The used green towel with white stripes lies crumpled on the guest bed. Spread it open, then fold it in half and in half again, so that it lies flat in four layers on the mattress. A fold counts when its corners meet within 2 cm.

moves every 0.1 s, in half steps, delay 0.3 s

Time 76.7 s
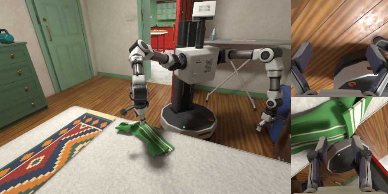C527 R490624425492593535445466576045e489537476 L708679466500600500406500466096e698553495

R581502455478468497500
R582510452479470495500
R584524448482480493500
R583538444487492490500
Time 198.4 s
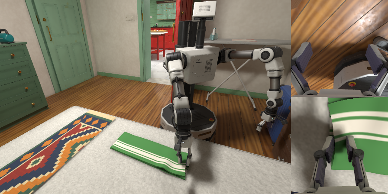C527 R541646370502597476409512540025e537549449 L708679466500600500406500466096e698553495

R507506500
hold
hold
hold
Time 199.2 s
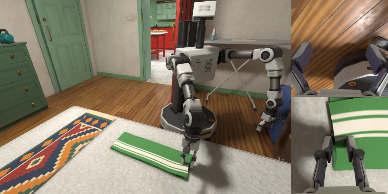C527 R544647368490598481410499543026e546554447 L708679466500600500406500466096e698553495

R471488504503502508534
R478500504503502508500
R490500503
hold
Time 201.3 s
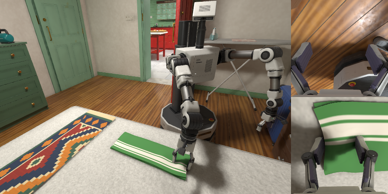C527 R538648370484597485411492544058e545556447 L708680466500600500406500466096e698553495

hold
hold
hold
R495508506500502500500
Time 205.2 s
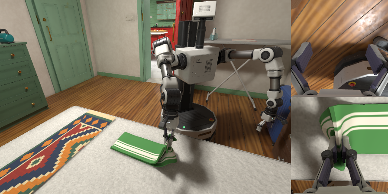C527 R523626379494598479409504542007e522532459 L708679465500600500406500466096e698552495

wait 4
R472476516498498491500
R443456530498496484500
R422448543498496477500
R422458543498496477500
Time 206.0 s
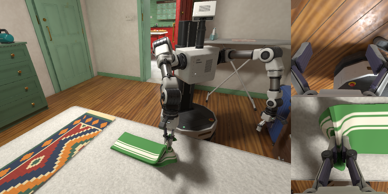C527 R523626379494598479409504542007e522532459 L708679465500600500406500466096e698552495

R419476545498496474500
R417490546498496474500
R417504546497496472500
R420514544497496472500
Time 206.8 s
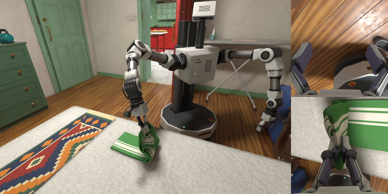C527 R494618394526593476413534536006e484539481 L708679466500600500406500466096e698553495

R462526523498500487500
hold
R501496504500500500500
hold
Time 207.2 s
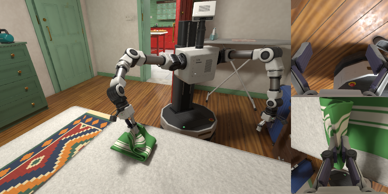C527 R482626400541587474419548534006e474551488 L708679466500600500406500466096e698553495

hold
hold
hold
hold
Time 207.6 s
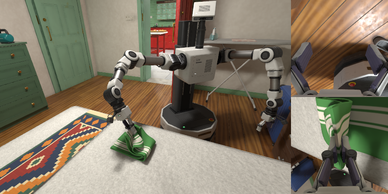C527 R480627401543586473420550534006e473553488 L708680465500600500406500466096e698553495

hold
R487508512493500490500
R471520519489498481500
R463530525487498475500
R465528523487498475500
R469528523485498476500
R470530520485498479500
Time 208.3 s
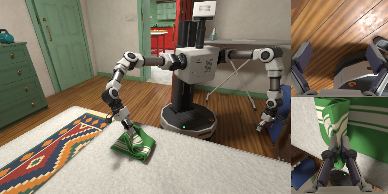C527 R477629403548583471423555532006e471557490 L708680466500600500406500466096e698553495

R473530517484498482500
R479528515485498483500
R487518510
R496504505495500496500
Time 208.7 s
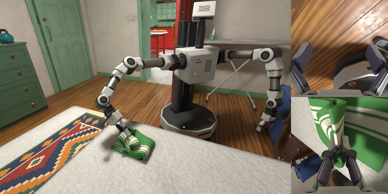C527 R470636406561571465433570525006e471564489 L708679466500600500406500466096e698553495

R502496503
hold
hold
hold
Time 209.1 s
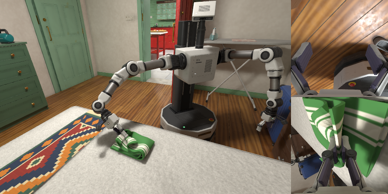C527 R467640408566564461438576519006e473568484 L708680465500600500406500466096e698553495

hold
R504494505
hold
R502494503
hold
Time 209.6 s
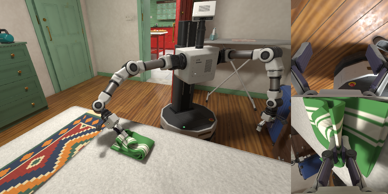C527 R467640408566564460438576519006e473568485 L708679466500600500406500466096e698553495

hold
hold
R504494505500500500530
R502490506500500500534
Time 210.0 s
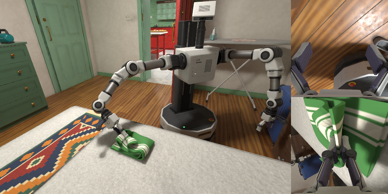C527 R467640408566564460438576519006e473568485 L708680465500600500406500466096e698553495

R494484509
R485478513
R474476519
R466476525
R459474528
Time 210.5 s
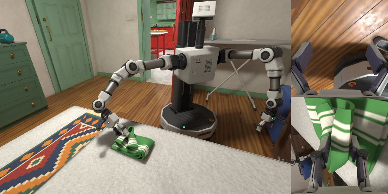C527 R467639408566564461438576519040e472567486 L708680465500600500406500466096e698553495

R454470532
R452466533508500504500
R457464532517500510500
R466460528520500513500
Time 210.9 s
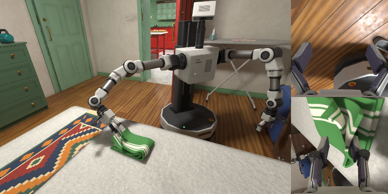C527 R460635412566564460438576519040e470568489 L708679466500600500406500466096e698553495

R474458522518502514500
R486470515512502509500
hold
R504496505
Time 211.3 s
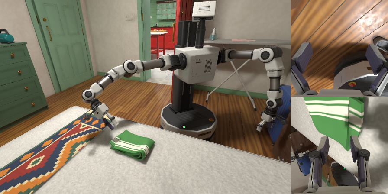C527 R451628417562570466434571526040e470568490 L708680465500600500406500466096e698553495

hold
hold
hold
hold
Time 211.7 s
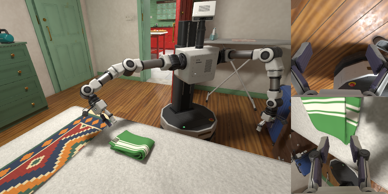C527 R448625419559574469432567530040e469566491 L708680465500600500406500466096e698553495

R510504490505500514509
R518510474512500526518
R524510462515502537500
R521510462515502537509
R520510463513502538500
R519514466515502537509
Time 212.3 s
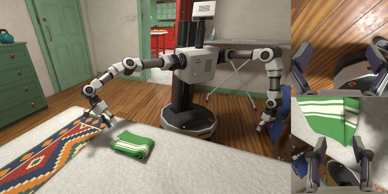C527 R450626416553580472427560532058e469564491 L708679466500600500406500466096e698553495

R521512465515502537500
R521514465515502537504
R523518468513502538500
R526526471512504536500
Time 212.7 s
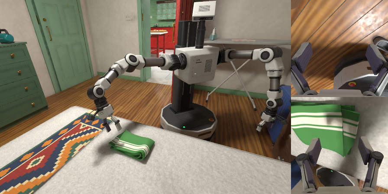C527 R454629408532593480415537538076e474557485 L708679465500600500406500466096e698553495

R531534477512504536500
R533540483512502533500
R524526492508502524500
R509508498
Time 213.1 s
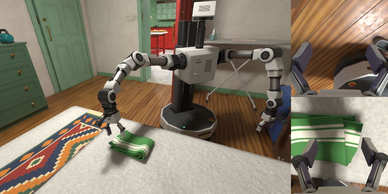C527 R458634401508599489410512542080e483552476 L708679465500600500406500466096e698553495

hold
R500496503
hold
hold
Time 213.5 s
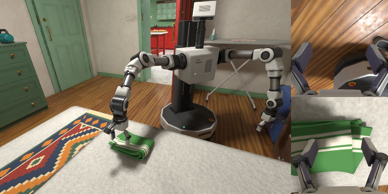C527 R462640399491599495410494543080e490551469 L708680465500600500406500466096e698553495

hold
R500496503
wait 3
R500516503498500497500
R500534503497498492500
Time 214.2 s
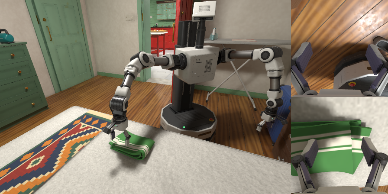C527 R462640399491599495410495543080e490552469 L708679465500600500406500466096e698553495

R501536504497498492500
R502524503
R502514503
R502514503
R501510502500500500497
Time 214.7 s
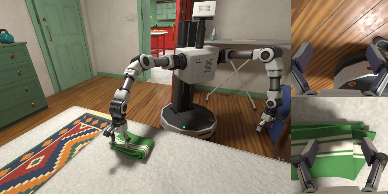C527 R462645399495600494410498543080e491555468 L708680465500600500406500466096e698553495

R501506504500500500507
hold
R498506504500500503490
R500506503502500503497
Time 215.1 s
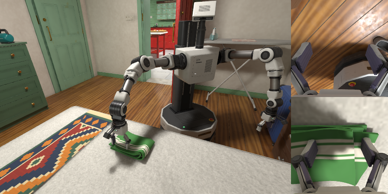C527 R462647398496600492410500543080e491557467 L708679466500600500406500466096e698553495

hold
R499508506502500503500
R499504506
hold
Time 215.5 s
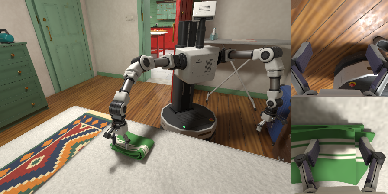C527 R462647398497600492410500543076e491557468 L708679466500600500406500466096e698553495

hold
hold
hold
R502502503503500508500
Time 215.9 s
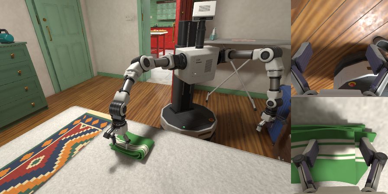C527 R462647398496600492410500543076e491557468 L708680466500600500406500466096e698553495

R504498502506500511495
R508498501
R508500501504500505490
R506502501499500498500
R504504502496500495494
R506504501495498494500
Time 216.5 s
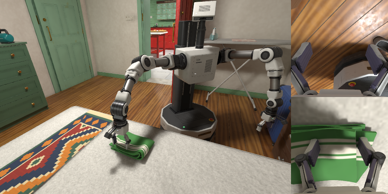C527 R463646398493600494410496543072e492556467 L708680466500600500406500466096e698553495

R506504501498498494492
R507502500500500500500
R507502500504500505491
R507502500
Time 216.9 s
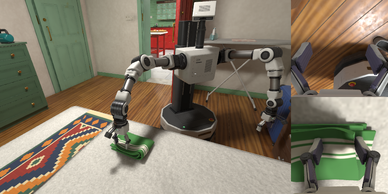C527 R464646398496600492410500543061e491555467 L708679466500600500406500466096e698553495

hold
R501506504
hold
hold
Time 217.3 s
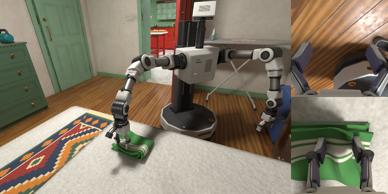C527 R466645397496600492409500543048e492555467 L708679466500600500406500466096e698553495

hold
R502502503509502518500
R504496502514504532497
R508496501516502535500
R508498501512502526492
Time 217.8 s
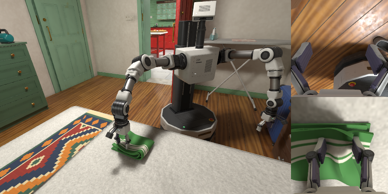C527 R466646397496600493410499543048e492555467 L708679466500600500406500466096e698553495

R508500501507502517500
R507502500504502509490
R507502500
R507500500501500502490
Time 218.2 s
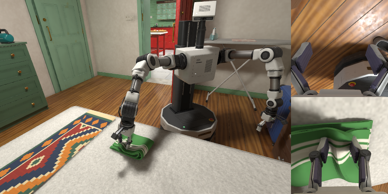C527 R467644396477597501412479543040e499553463 L708680465500600500406500466096e698553495

R509498498
R509498498501500502490
R509498498499500498500
R509496498498500497491
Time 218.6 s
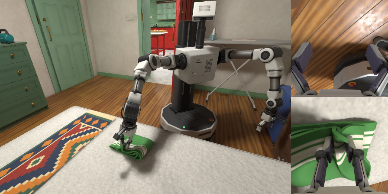C527 R469644396475597502413477543023e501553461 L708679466500600500406500466096e698553495

R506494501498500497500
R504494502499500498493
R502494503500500500493
R502494503500500500493
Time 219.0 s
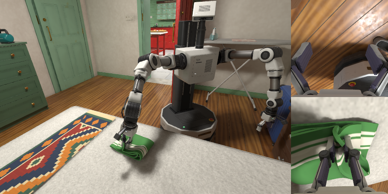C527 R470643395476597502413478543014e501552461 L708679466500600500406500466096e698553495

hold
hold
hold
hold
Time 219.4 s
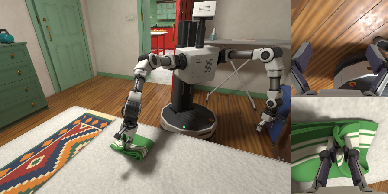C527 R470642395477597502412479543013e501552461 L708679466500600500406500466096e698553495

hold
hold
R500500503
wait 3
R498486504496500491500
R496474505490498480500
R495464506485498473500
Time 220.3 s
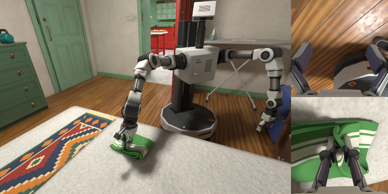C527 R470643395477597502412479543013e501552461 L708679465500600500406500466096e698553495

R495464506485496473500
R493464508487496472500
R493468508488498474500
R496478505491498482500
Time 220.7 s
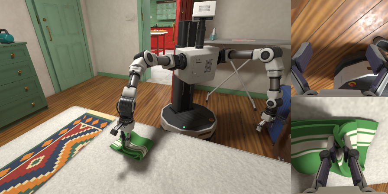C527 R469638395489599495410492543012e496550466 L708679466500600500406500466096e698553495

hold
hold
hold
hold
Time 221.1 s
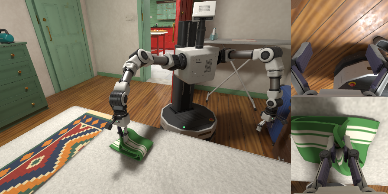C527 R468633396504599489409508541012e489549472 L708679466500600500406500466096e698553495

R502496503499500498500
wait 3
R496496505506502511500
R494494505512502523500
R494492505515502531500
R494494505515504534500
R495498504513504530500
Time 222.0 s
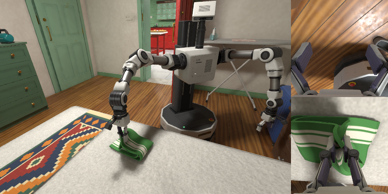C527 R468633396502599490410506542012e489548472 L708679465500600500406500466096e698553495

R500504503512502526500
R504514499
R510522497
R515524494
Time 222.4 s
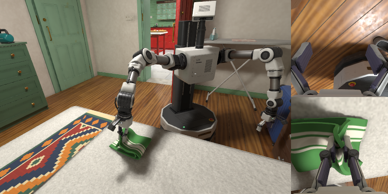C527 R467633396482598499411484543012e495547467 L708679465500600500406500466096e698553495

R521524492499500498500
R523524491495500494500
R523526491494500489500
R514524495496500491500
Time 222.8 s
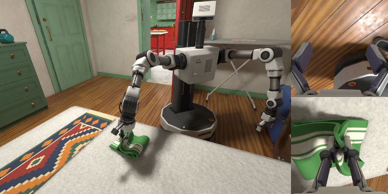C527 R468637395476597502413477543012e500549463 L708679465500600500406500466096e698553495

R504520499
hold
hold
hold
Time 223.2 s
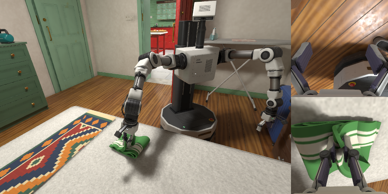C527 R472640393480598500412482543012e502551461 L709680466500600500406500466096e698553495

hold
R501484502495502494500
R506460498490504487500
R516442491487506482500
R525436484488506484500
R536434478488506487500
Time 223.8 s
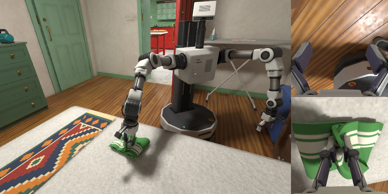C527 R473639393481598499412483544012e501551462 L708680465500600500406500466096e698553495

R543436474489508488500
R547444470489508488500
R549452469488506491500
R550460470490506493500
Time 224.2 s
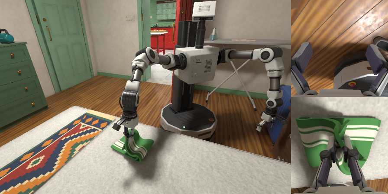C527 R477628389490599492412495548012e499544465 L708679466500600500406500466096e698553495

R551468472491506494500
R551474472491504494500
R550480473491504494500
R533486483
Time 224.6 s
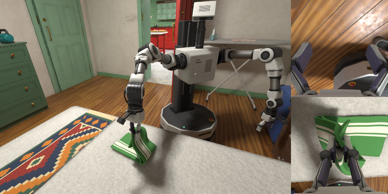C527 R486619383495599486414503552012e503539465 L708679465500600500406500466096e698553495

hold
hold
hold
hold
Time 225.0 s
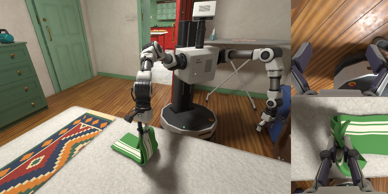C527 R495615378497598481416508553012e508537463 L708680465500600500406500466096e698553495

hold
hold
hold
hold
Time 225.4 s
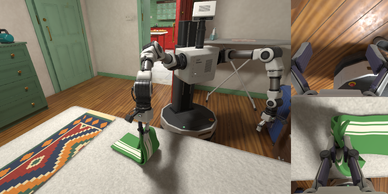C527 R495615378498598481416508553012e508537463 L708679465500600500406500466096e698552495

hold
hold
R496516508506504505500
R490536513512508513500
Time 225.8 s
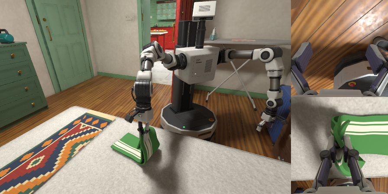C527 R495615378498598481416508553012e508537463 L708679465500600500406500466096e698553495

R477542519513508515500
R467534527511506512500
R459524533511504512500
R459520533513504515500
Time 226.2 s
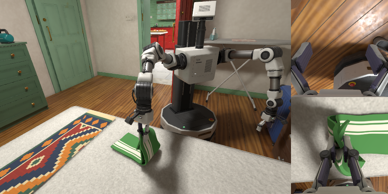C527 R494619379494599485417503555012e510539461 L708679466500600500406500466096e698553495

R460520530516504518500
R463520527518504521500
R466522525519504523500
R472522523518504521500
